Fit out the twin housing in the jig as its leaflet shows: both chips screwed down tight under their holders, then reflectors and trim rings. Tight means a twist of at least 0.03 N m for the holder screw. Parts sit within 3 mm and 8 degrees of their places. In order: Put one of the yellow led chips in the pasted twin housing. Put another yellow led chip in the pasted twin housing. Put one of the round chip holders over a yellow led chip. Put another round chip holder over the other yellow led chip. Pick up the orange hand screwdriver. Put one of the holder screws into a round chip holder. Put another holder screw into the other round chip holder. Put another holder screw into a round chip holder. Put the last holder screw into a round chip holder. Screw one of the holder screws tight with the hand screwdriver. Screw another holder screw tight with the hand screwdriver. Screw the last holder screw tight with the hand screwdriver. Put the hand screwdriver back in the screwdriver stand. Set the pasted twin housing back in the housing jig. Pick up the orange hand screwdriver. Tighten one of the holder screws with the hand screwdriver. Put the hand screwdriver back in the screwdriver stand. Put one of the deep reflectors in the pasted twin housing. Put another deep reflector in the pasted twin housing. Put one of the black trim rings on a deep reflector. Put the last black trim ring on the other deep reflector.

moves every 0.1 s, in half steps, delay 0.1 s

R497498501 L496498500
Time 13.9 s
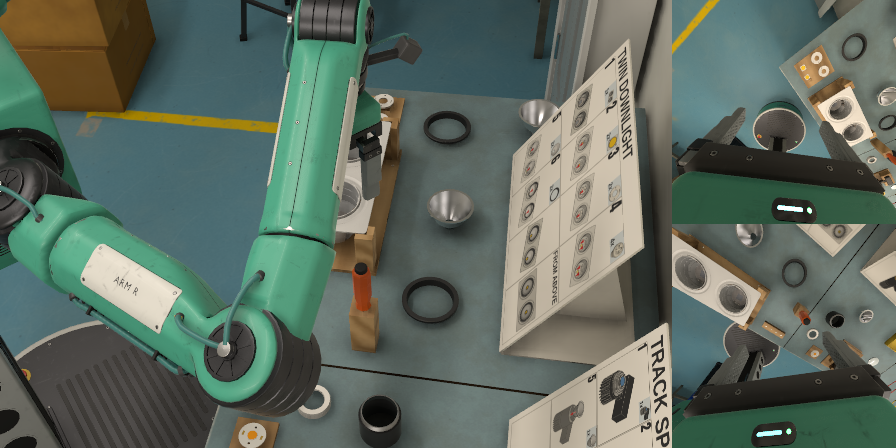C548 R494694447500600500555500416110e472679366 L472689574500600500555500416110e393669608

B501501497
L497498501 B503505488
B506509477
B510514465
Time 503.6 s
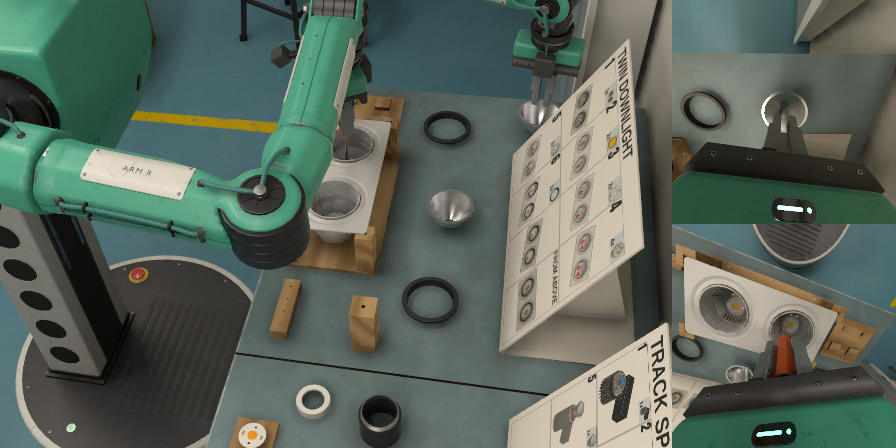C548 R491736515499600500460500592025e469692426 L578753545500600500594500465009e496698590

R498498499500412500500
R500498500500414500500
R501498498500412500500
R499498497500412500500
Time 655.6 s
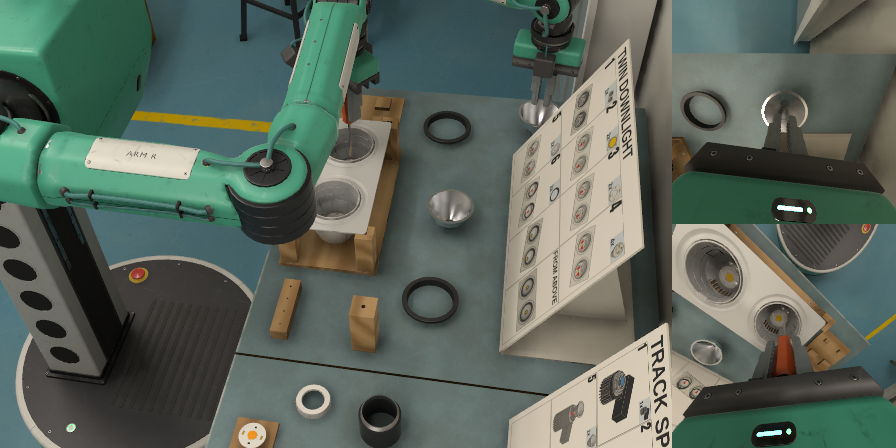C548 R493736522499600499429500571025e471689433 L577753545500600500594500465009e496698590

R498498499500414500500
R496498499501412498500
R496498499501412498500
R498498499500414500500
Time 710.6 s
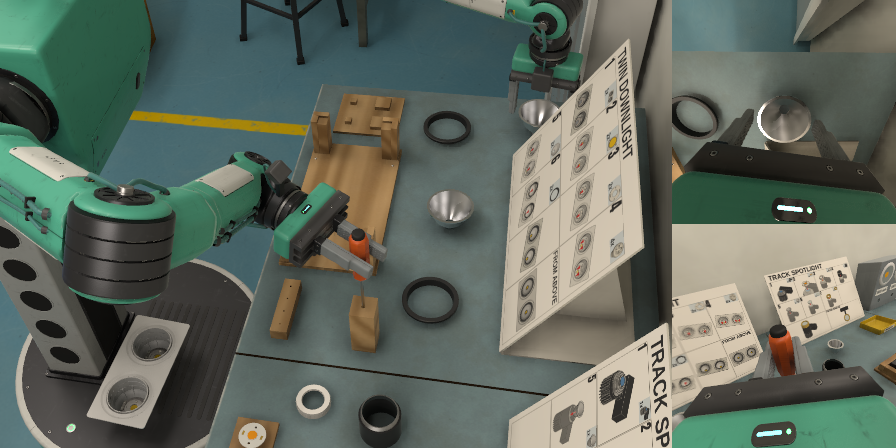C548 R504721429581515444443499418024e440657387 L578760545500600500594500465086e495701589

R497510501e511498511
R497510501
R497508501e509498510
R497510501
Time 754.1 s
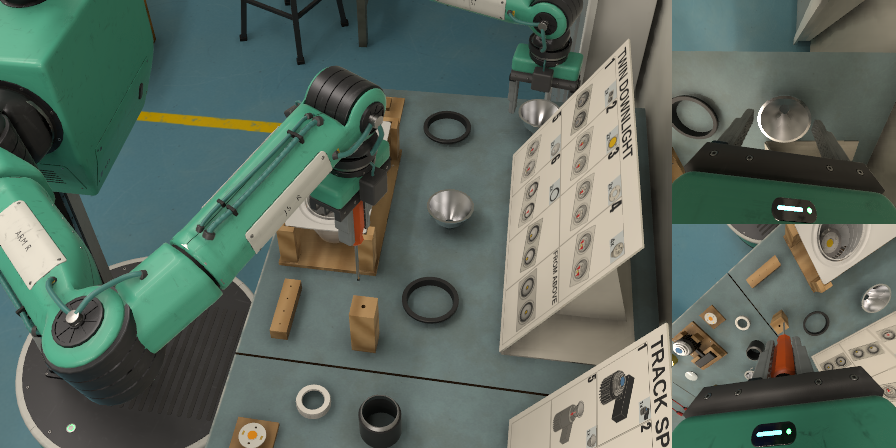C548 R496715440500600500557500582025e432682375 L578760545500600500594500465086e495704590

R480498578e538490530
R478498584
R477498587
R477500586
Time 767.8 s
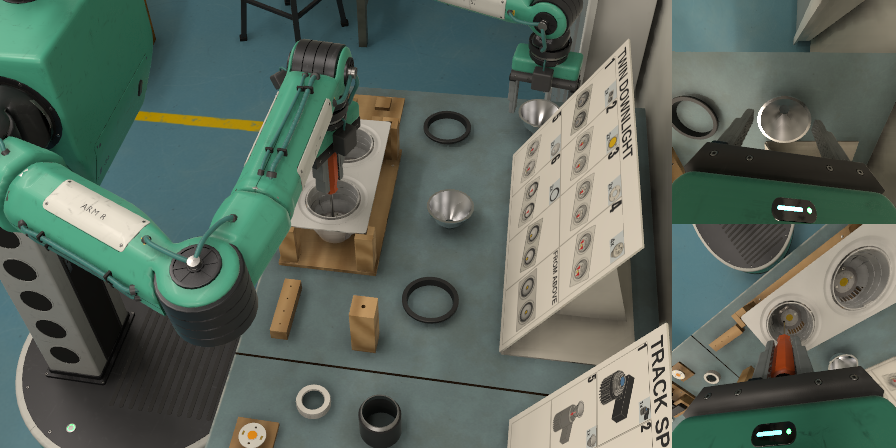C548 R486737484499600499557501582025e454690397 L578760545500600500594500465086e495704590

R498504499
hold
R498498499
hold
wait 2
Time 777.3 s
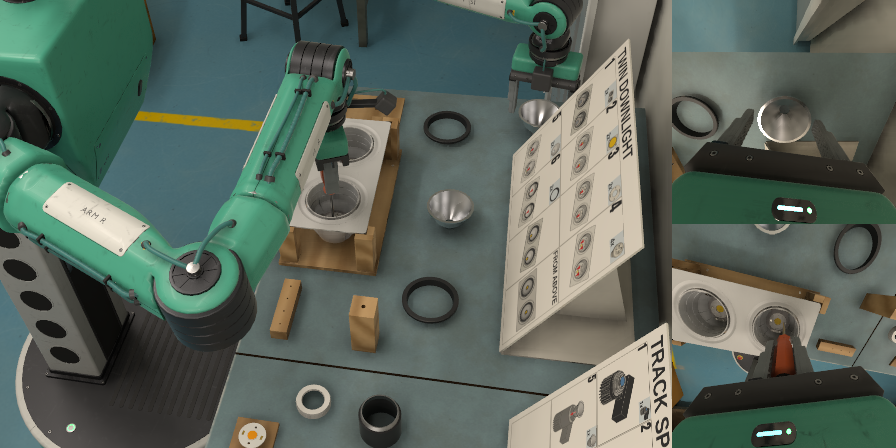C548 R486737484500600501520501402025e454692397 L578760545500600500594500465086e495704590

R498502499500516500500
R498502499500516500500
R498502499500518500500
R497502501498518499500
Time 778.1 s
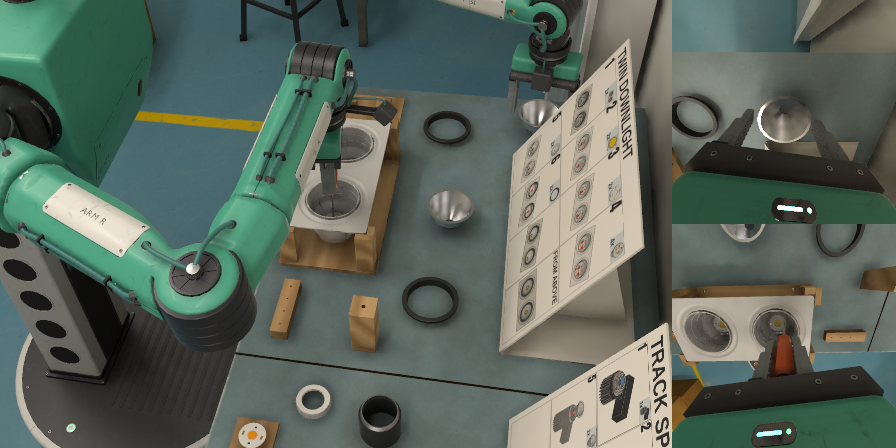C548 R486737484500600501495501400025e454692397 L578760545500600500594500465086e495704590

R497502501498516499500
R498502499500516500500
R496502500501518498500
R496502499501518498500
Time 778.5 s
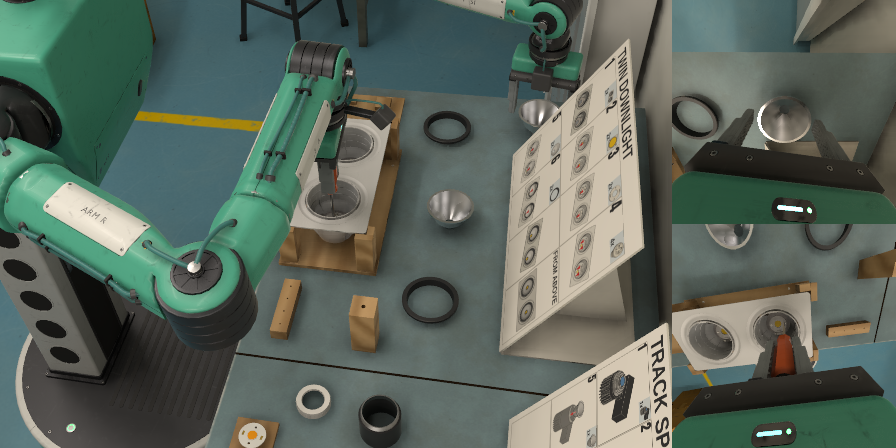C548 R486737484500600500483500401025e454692397 L578760545500600500594500465086e495704590

R498502499500516500500
R500502500499516502500
R498502499500518500500
R498502499500518500500
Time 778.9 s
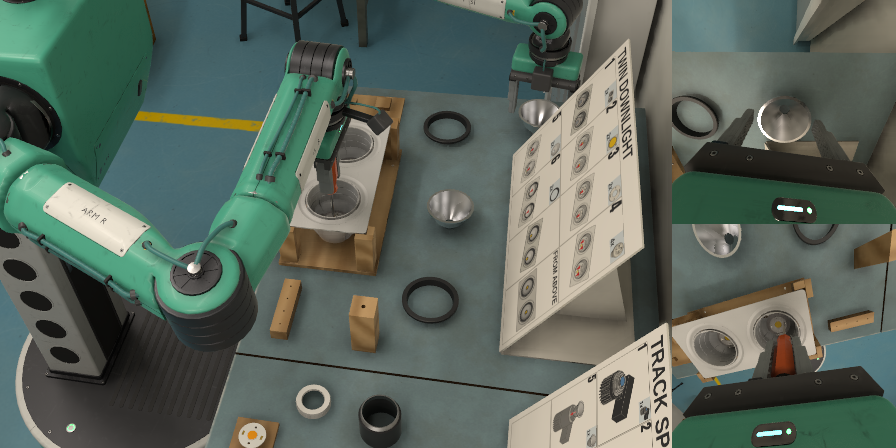C548 R486737484500600500471500404025e454692397 L578760545500600500594500465086e495704590

R498502499500516500500
R498502499500516500500
R498502499500518500500
R498502499500518500500
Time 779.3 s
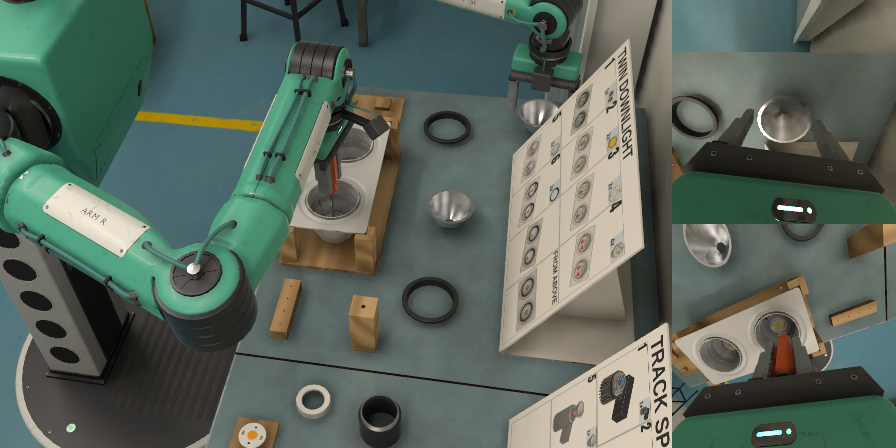C548 R486737484501600500460501408025e454692397 L578760545500600500594500465086e495704590

R497502501498516499500
R497502501498516499500
R498502499500518500500
R498502499500518500500
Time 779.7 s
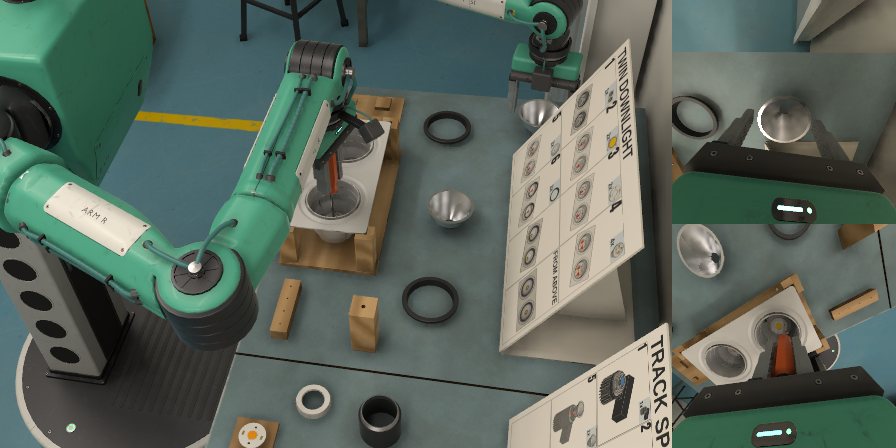C548 R486737484501600500449500414025e454692397 L578760545500600500594500465086e495704590

R496502499501516498500
R496502499501516498500
R498502499500518500500
R498502499500518500500
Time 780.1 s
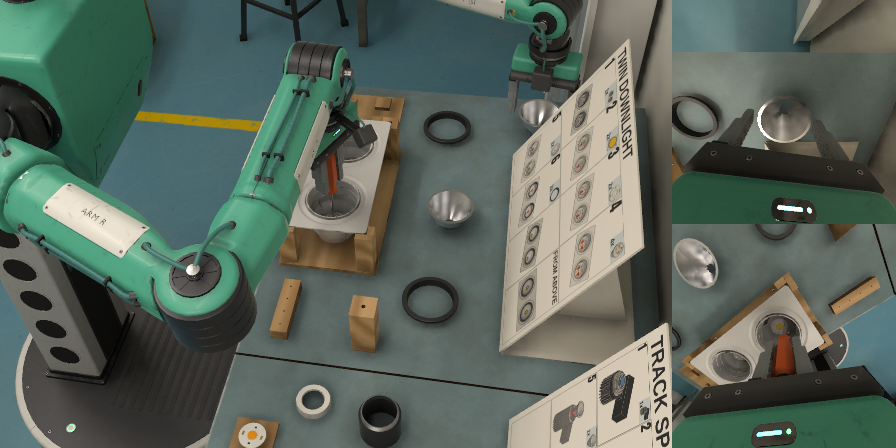C548 R486737484501600500439501421025e454692397 L578760545500600500594500465086e495704590

R497502501498516499500
R498502499500514500500
hold
R498502499500502500500
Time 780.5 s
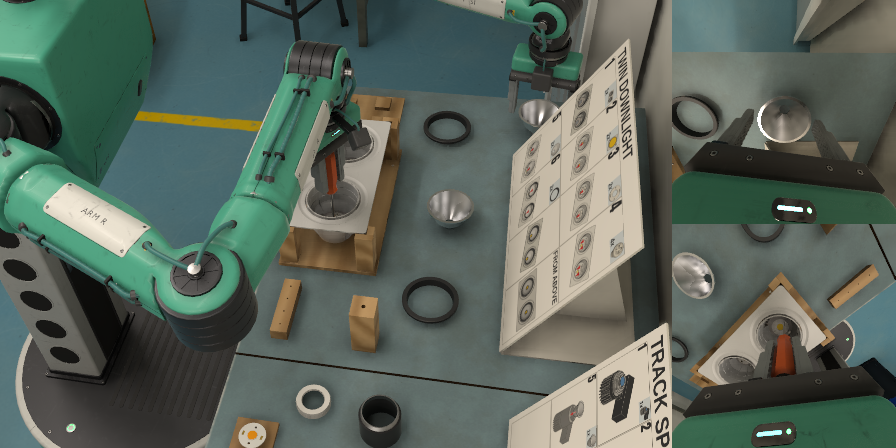C548 R486737484501600500431501428025e454692397 L578760545500600500594500465086e495704590

hold
hold
R498496499500500500500
R498494499
R498492499
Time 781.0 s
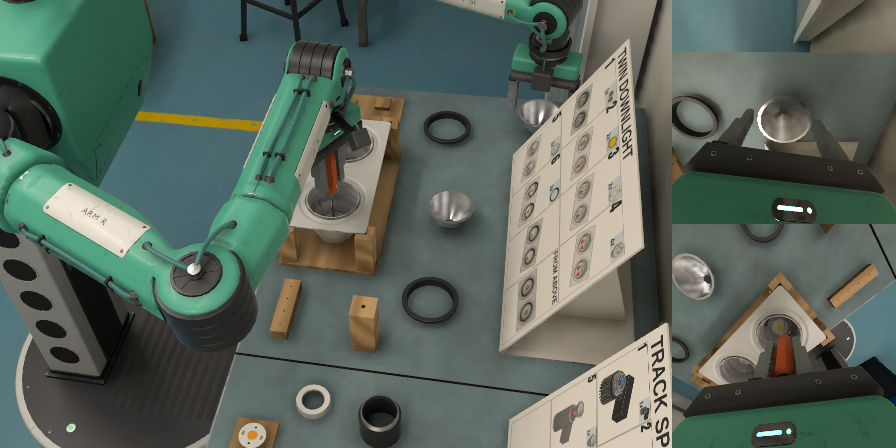C548 R486737484501600500431501428025e454692397 L578760545500600500594500465086e495704590

R497492501
hold
hold
hold
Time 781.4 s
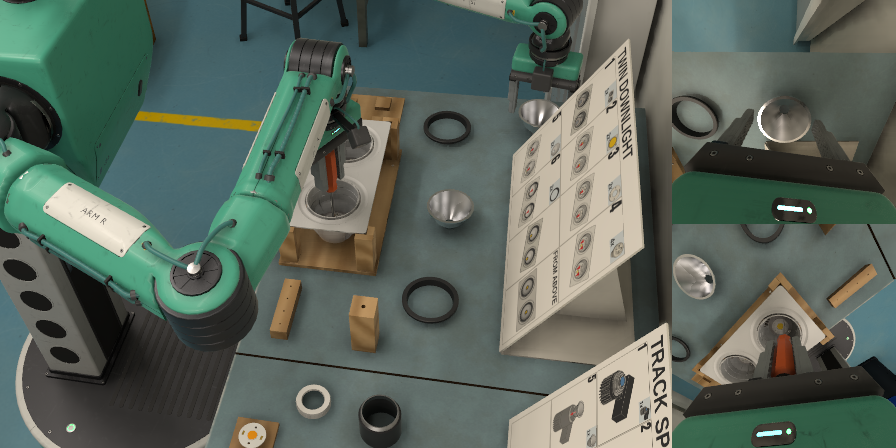C548 R486736484501600500431501428025e454692397 L578760545500600500594500465086e495704590

hold
R498498499500480500500
R498498499500446500500
R498498499500422500500
R497498501500412500500
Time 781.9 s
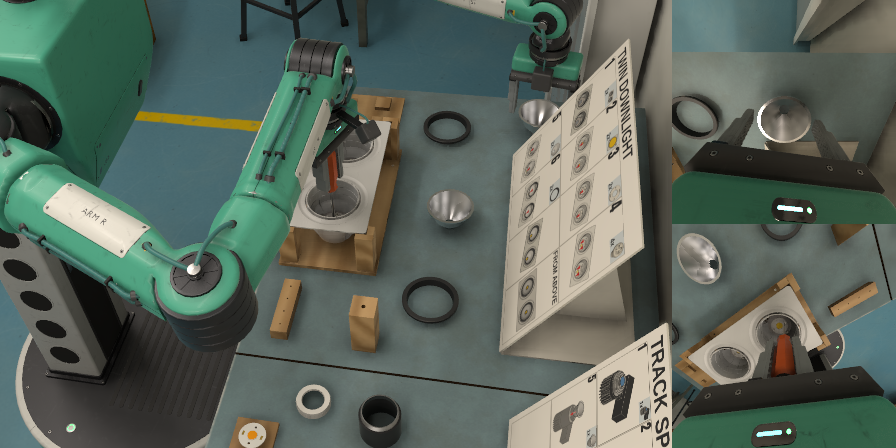C548 R486736484501600500451501413025e454692397 L578760545500600500594500465086e495704590

R497498501500410500500
R497498501500412500500e500498500
R498498499500410500500
R498498499500412500500
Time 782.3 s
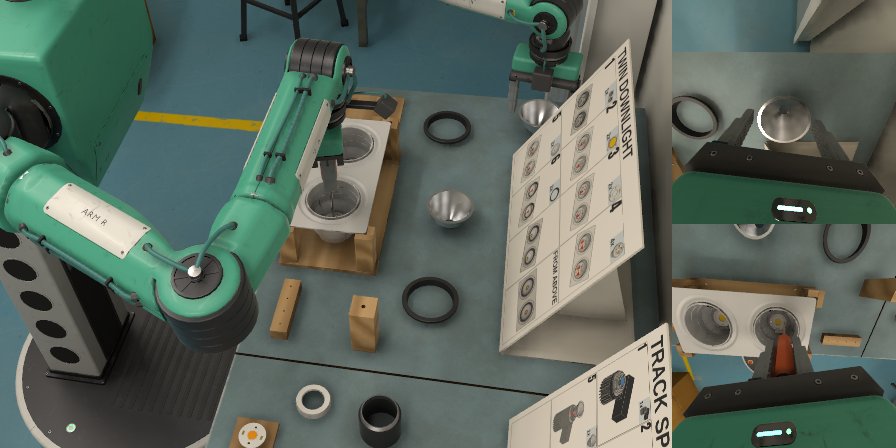C548 R486735484500600501514501401025e454693397 L578760545500600500594500465086e495703590

R498500499500412500500
R500498500500410500500
R497498503498412499500
R497498501500410500500
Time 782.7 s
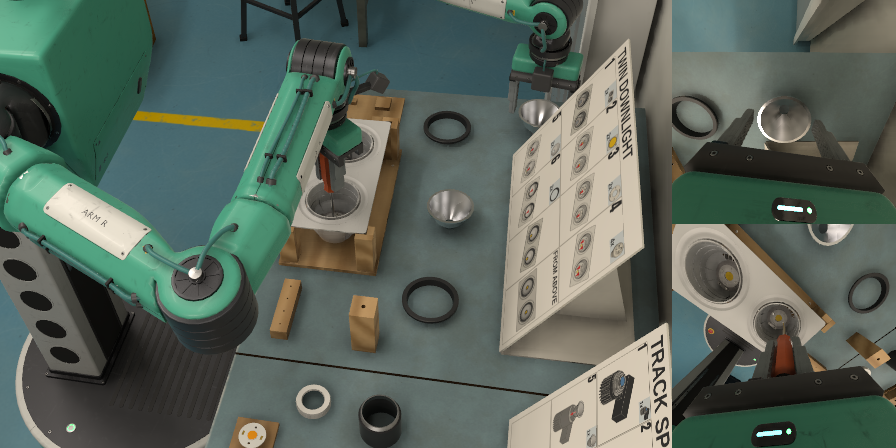C548 R486736484499600501571501430025e454693397 L578760545500600500594500465086e495703590

R498498499500410500500
R498498499500412500500e500498500
R496498499501412498500 Le502506490
R496498499501412498500e500500500
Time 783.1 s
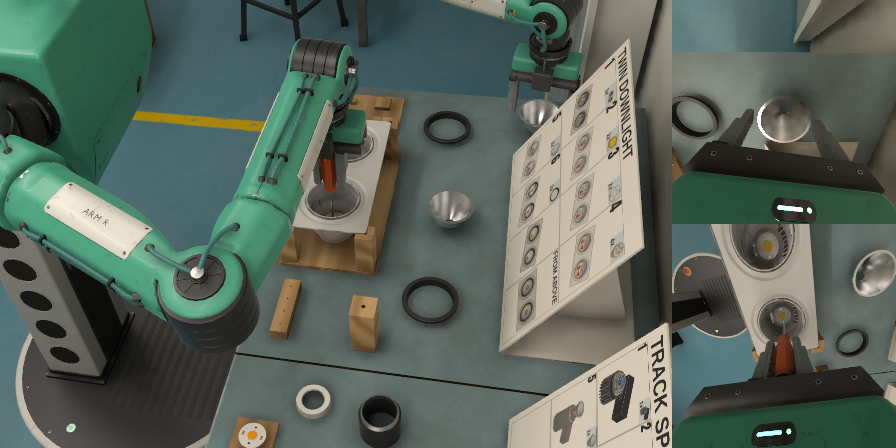C548 R486735484499600500599501488025e454694397 L578760545500600500594500465086e495703590

R498500499500430500500
R500494500500464500500
hold
hold
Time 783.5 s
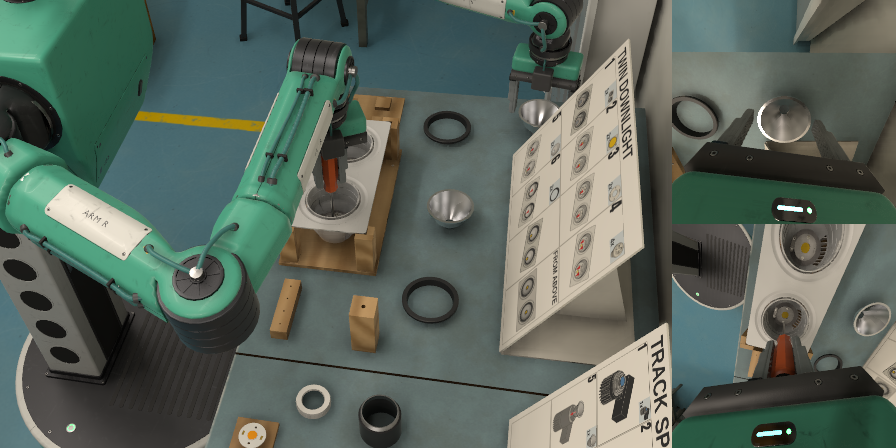C548 R486736483499600500596501527025e454694397 L578760545500600500594500465086e495703590

hold
R497498501
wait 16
R496498500
hold
hold
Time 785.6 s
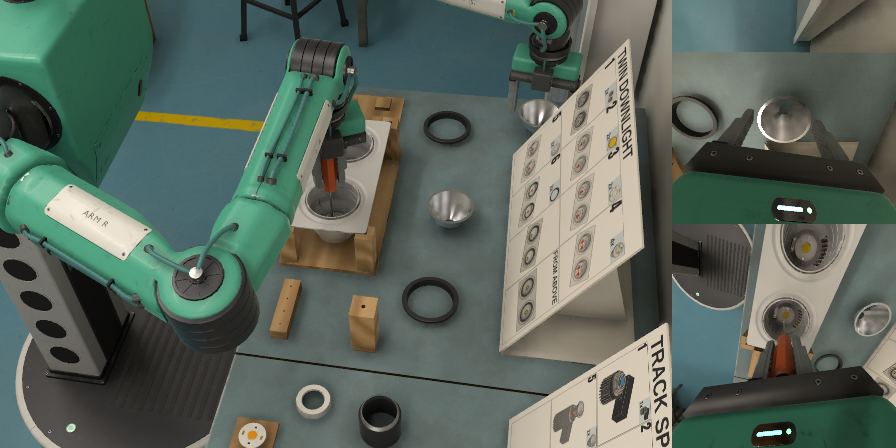C548 R486736484499600500596501527025e454694397 L578760545500600500594500465086e495703590

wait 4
R498500499
R498502499
R498504499
hold
R497502501
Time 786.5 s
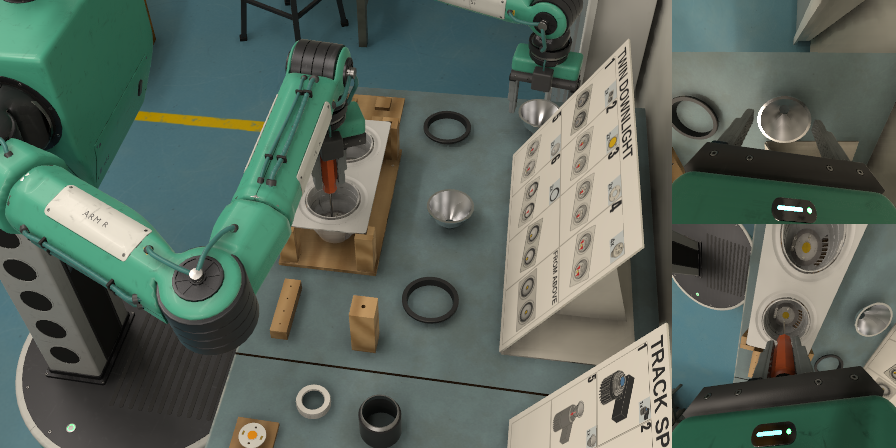C548 R486736483499600500596501527025e454694397 L578760545500600500594500465086e495703590

R497504501
R497504501
R498504499
hold
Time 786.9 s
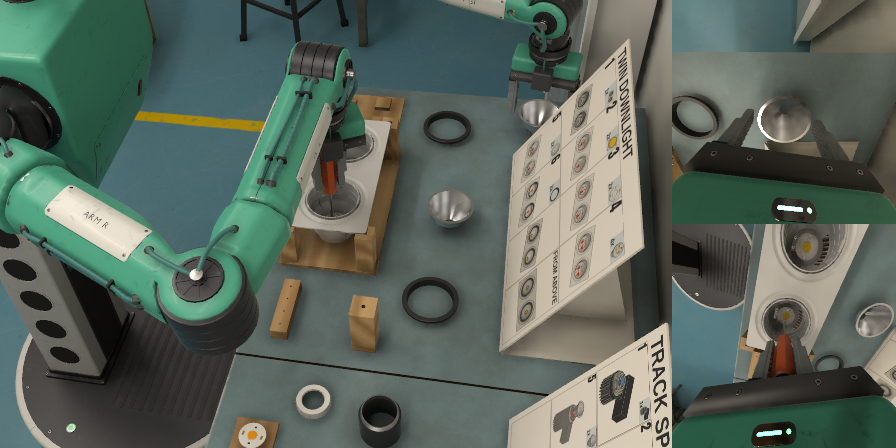C548 R485737484499600500596501527025e454694397 L578760545500600500594500465086e495703590

hold
hold
hold
hold
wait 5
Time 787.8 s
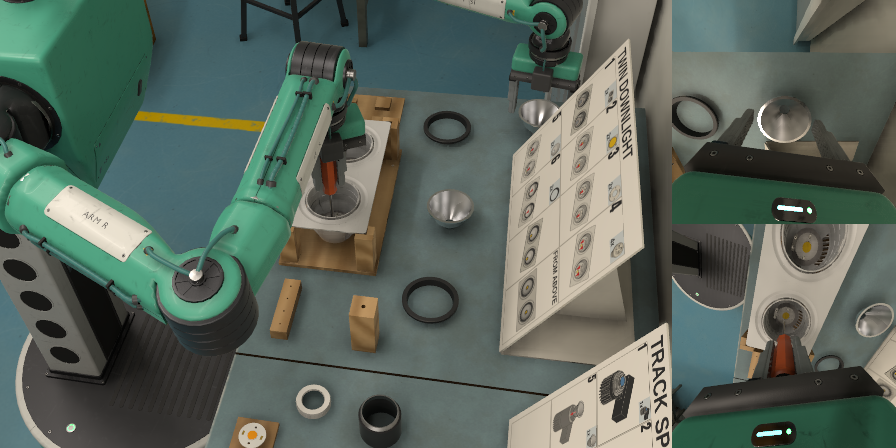C548 R486737484499600500596501527025e454694397 L578760545500600500594500465086e495703590

R500502500
R498500499
hold
hold
R500498500500502500500
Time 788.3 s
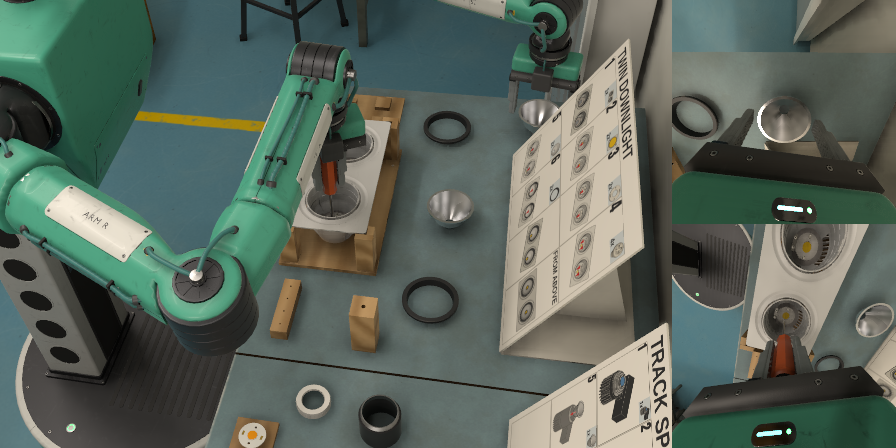C548 R486737483499600501596501527025e454694397 L578760545500600500594500465086e495704590

R499498502498506499500
R499500502498510499500
R498500499501512498500
R497498501501512498500
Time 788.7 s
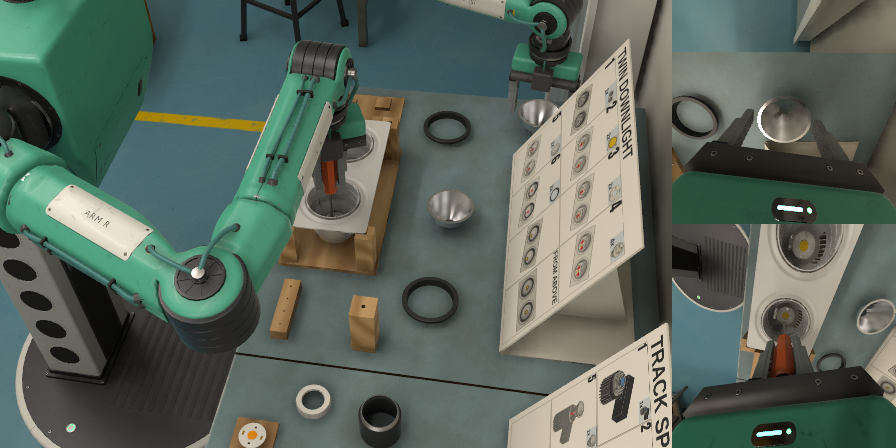C548 R486737484499600500597501522025e455694398 L578760545500600500594500465086e495703590

R500498500500512500500
R500500500500512500500
R496500500501512498500
R496500499501512498500
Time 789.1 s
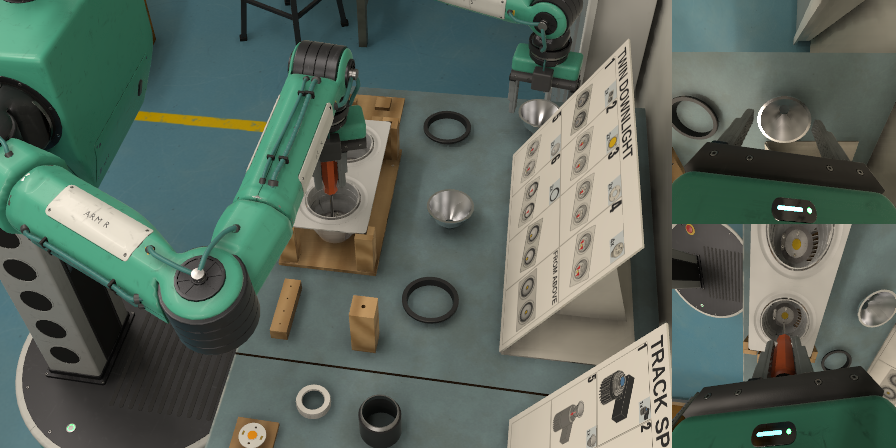C548 R486737484499600500599501513025e454694397 L578760545500600500594500465086e495703590

R498500499500512500500
R497498501500512500500
R499498502500512500500
R499500502500510500500
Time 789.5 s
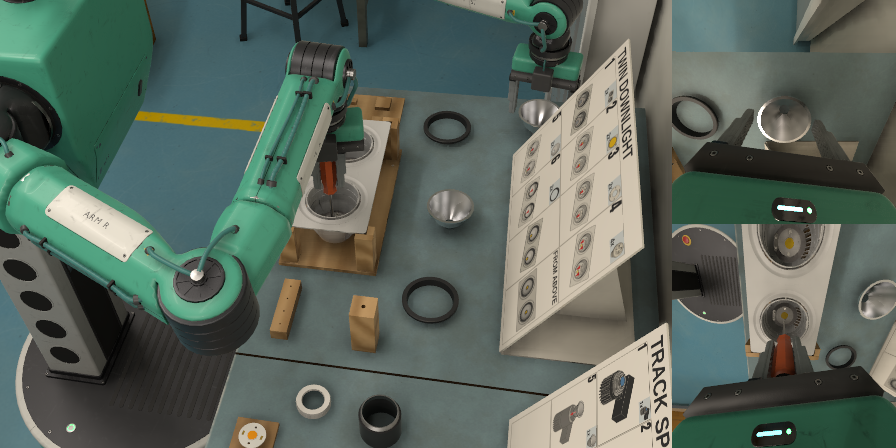C548 R485737484499600500600501505025e454694397 L578760545500600500594500465086e495703590

R499500502500512500500
R497498501501512498500
R498498499503512499500
R498500499503512499500
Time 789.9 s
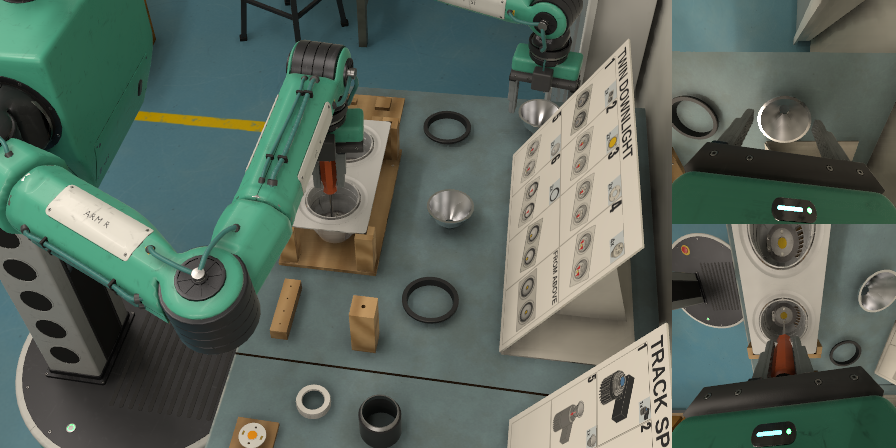C548 R486737484499600500600501496025e455694398 L578760545500600500594500465086e495703590

R498500499500512500500
R498498499500510500500
R500498500500512500500
R499500502500512500500
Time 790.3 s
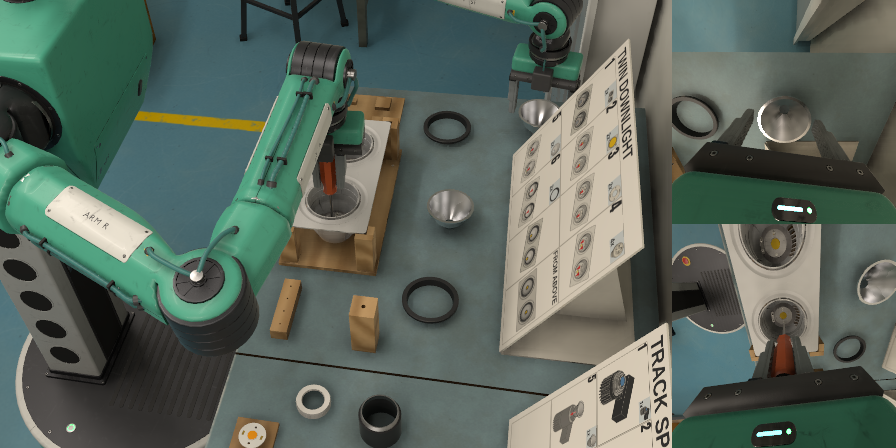C548 R486737484499600501599501488025e454695397 L578760545500600500594500465086e495703590

R499500502500512500500
R497500501501512498500
R497500501501512498500
R497498501501510498500
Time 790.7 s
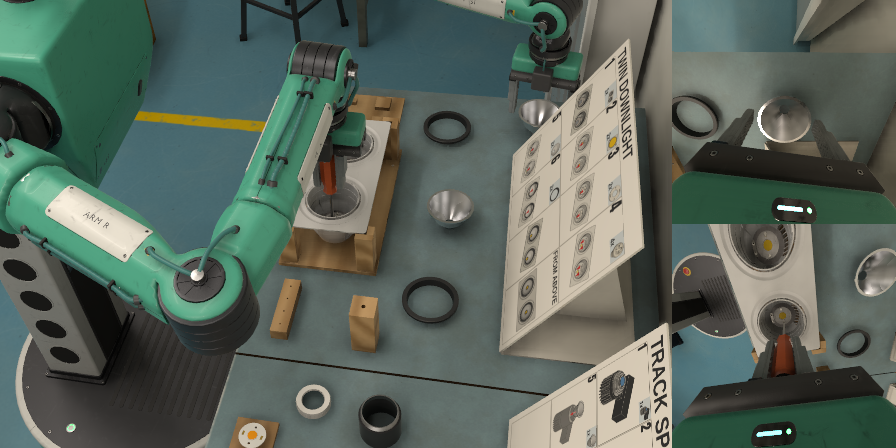C548 R486737484499600500598501479025e454695397 L578760545500600500594500465086e495703590

R499498502500510500500
R499500502500512500500
R497500501501512498500
R498498499503512499500
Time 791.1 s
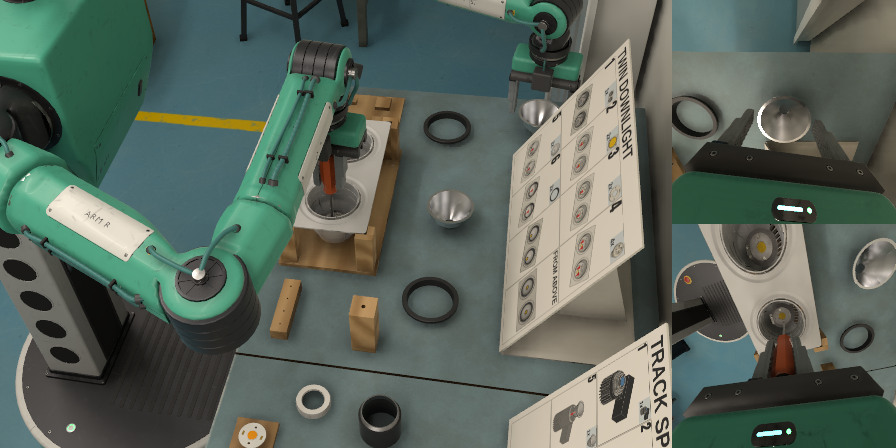C548 R486737484499600500596501471025e455695398 L578760545500600500594500465086e495703590

R498498499503512499500
R497500501500512500500
R498500499500512500500
R497500501500512500500
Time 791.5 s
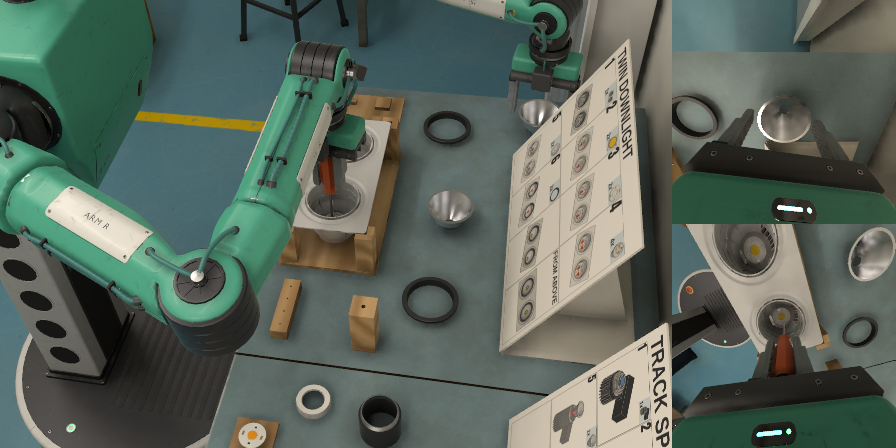C548 R486737484500600500593500462025e454695397 L578760545500600500594500465086e495703590

R499498502500512500500
R499498502500512500500
R498500499503512499500
R496500500501512498500
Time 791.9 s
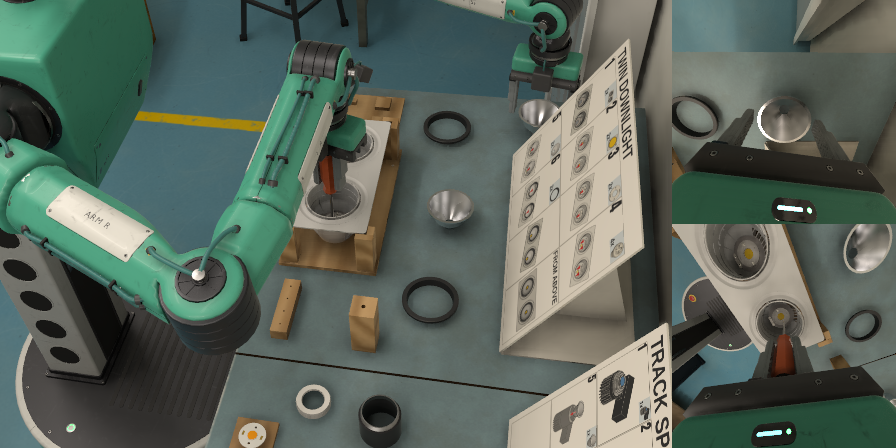C548 R486737484499600500589501454025e455695398 L578760545500600500594500465086e495703590

R496498500501512498500
R497498501500510500500
R498500499502512501500
R497500501500512500500
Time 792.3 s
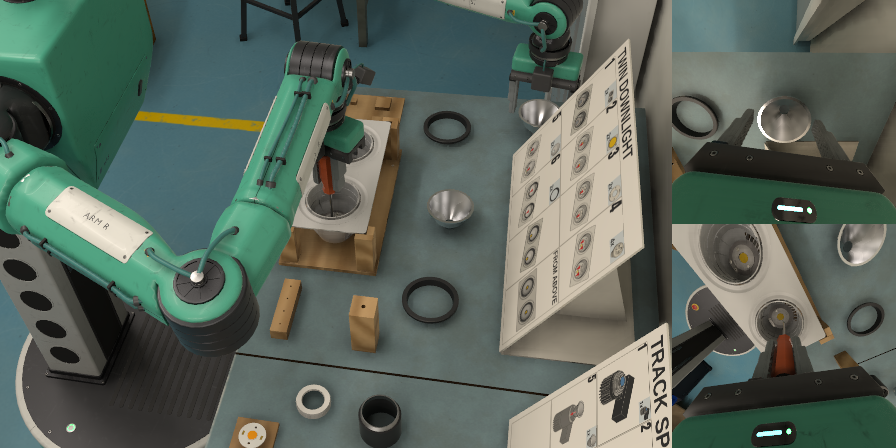C548 R486737484500600500585500447025e454695397 L578760545500600500594500465086e495703590

R499500502500512500500
R499498502500510500500
R500500500502512501500
R498498499503512499500
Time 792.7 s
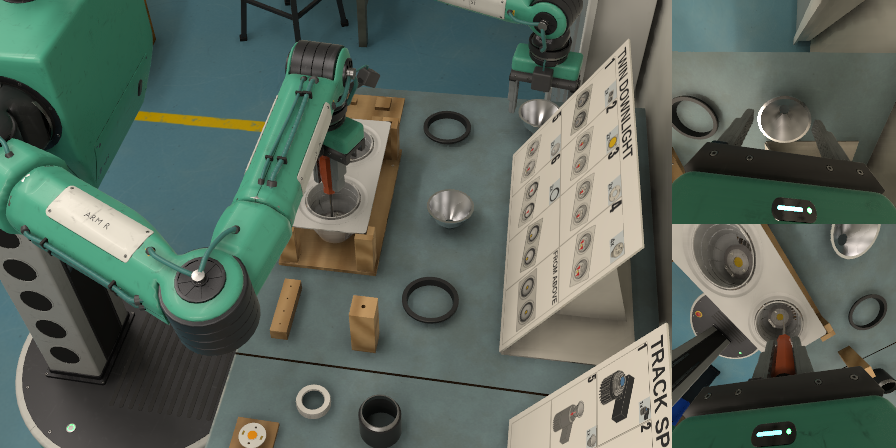C548 R486737484500600500580500440025e454695397 L578760545500600500594500465086e495703590

R497498501501512498500
R497500501501512498500
R498500499500512500500
R498500499500512500500
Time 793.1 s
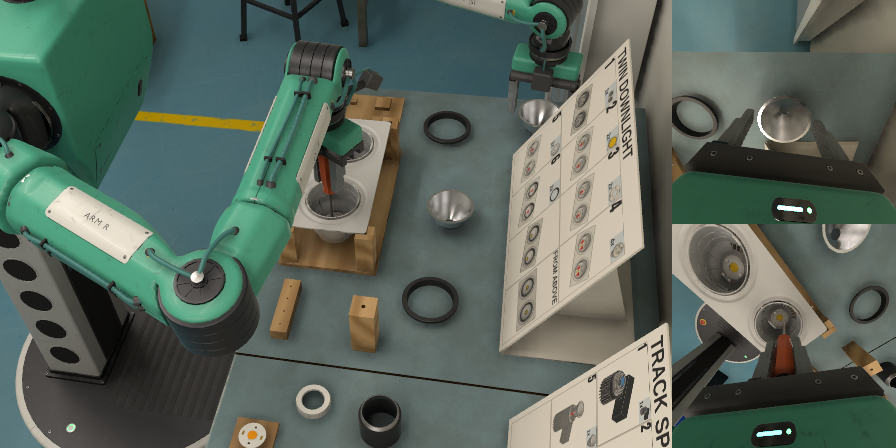C548 R486737484500600501574500433025e454695397 L578760545500600500594500465086e495703590

R498500499500512500500
R498498499500512500500
R498498499500512500500
R498500499500512500500
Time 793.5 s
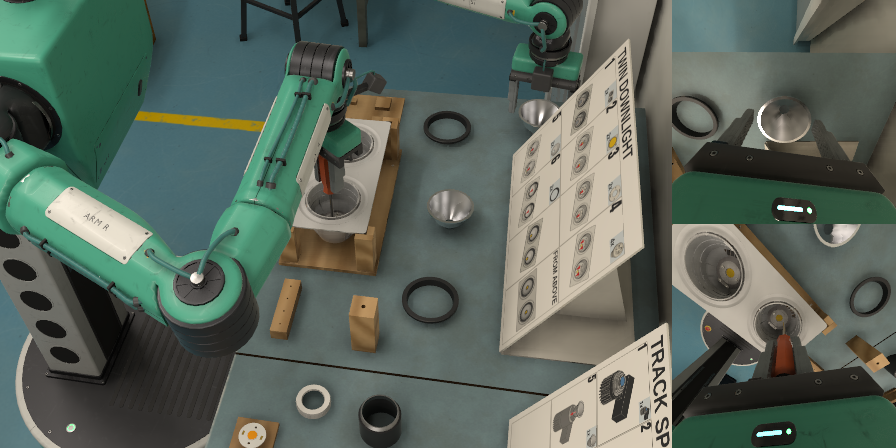C548 R486737484500600501568501426025e454695397 L578760545500600500594500465086e495703590

R497500501500510500500
R497500501500510500500
R498500499500512500500
R498500499500512500500
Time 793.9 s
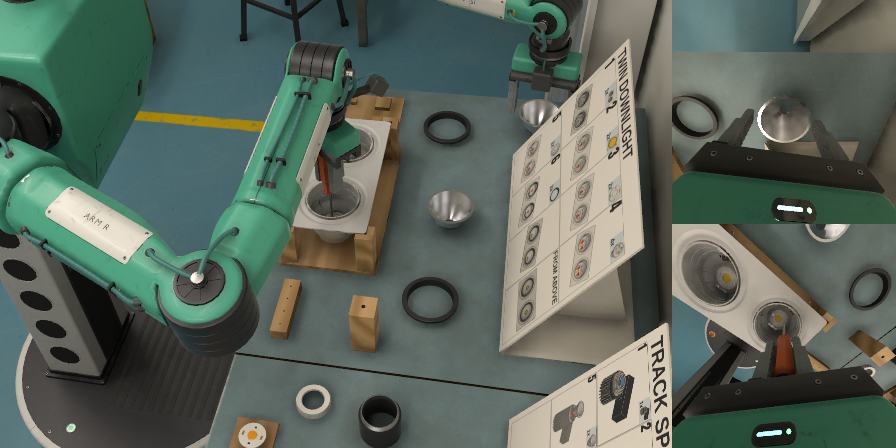C548 R486737484500600501562501421025e454695397 L578760545500600500594500465086e495703590

R500498500500512500500
R500498500500512500500
R500498500500512500500
R496500500501512498500
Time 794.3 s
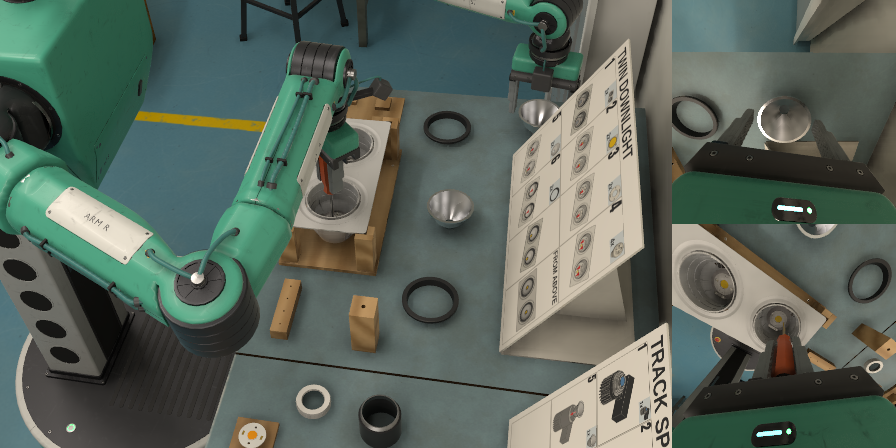C548 R486737484500600501554501416025e454696397 L578760545500600500594500465086e495703590

R496500500501512498500
R497500501500512500500
R499498502499512502500
R497498501500512500500
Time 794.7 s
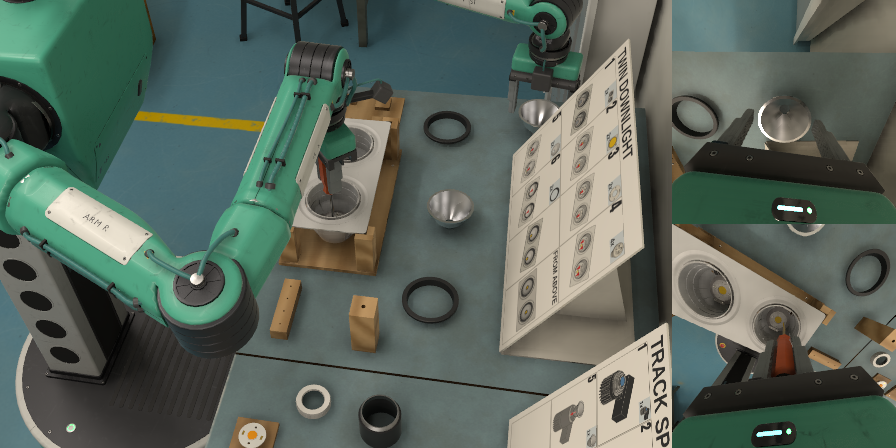C548 R486737484500600501546500411025e454696397 L578760545500600500594500465086e495703590

R497500501500512500500
R498500499500510500500
R498500499500510500500
R498498499500512500500
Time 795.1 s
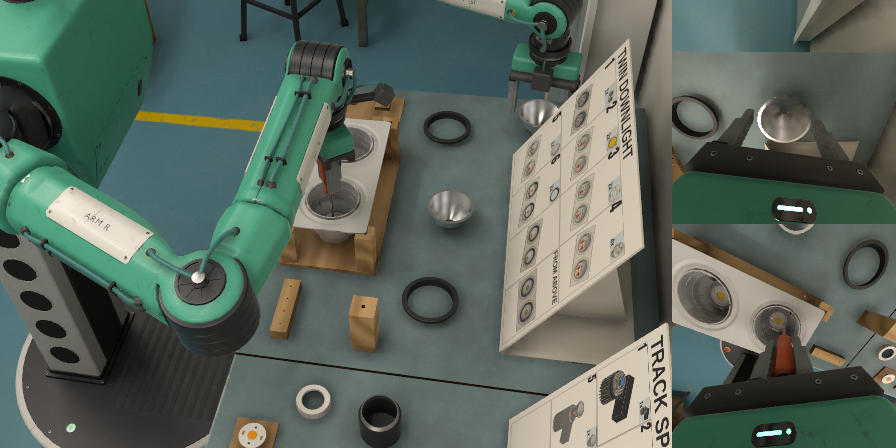C548 R486737484500600501539500408025e454696397 L578760545500600500594500465086e495703590

R498498499500512500500
R498500499500512500500
R497500501500512500500
R498500499500512500500
